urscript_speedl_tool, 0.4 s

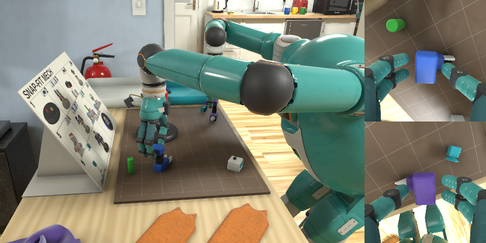R 116 397 1086, 0 100 0, 25 0 97, 44, tips 0 -31 146, 12 30 147, -12 30 147. L -67 396 722, 0 100 0, 42 0 91, 44, tips 0 31 146, 12 -30 147, -12 -30 147. Base. Camera 1302, 0 41 91, 100 -1 0

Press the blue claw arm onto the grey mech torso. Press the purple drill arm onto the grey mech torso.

speedl(in_tool([0.000, 0.000, 0.000, 0.00, 0.00, 0.00]), a=5) # right
rq_move(192) # right
set_thumb([0.000, 0.020, 0.000]) # right
set_index([0.000, -0.017, -0.001]) # right
set_middle([0.000, -0.016, -0.001]) # right
speedl(in_tool([0.000, 0.000, 0.000, 0.00, 0.00, 0.00]), a=5) # left
rq_move(193) # left
set_thumb([0.000, -0.018, 0.000]) # left
set_index([0.000, 0.021, 0.000]) # left
set_middle([0.000, 0.022, 0.000]) # left
set_base([0.000, 0.000, 0.000])
